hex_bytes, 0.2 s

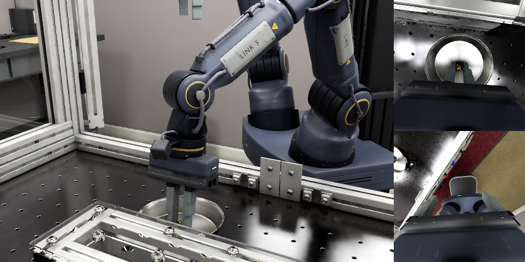R -17 83 1072, 0 100 0, -27 0 96, 110. L -35 400 669, -8 98 -15, -88 0 48, 17. Camera 432, 0 33 94, 100 1 0

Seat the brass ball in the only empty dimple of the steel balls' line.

800800800800800800000800800800800800800E06
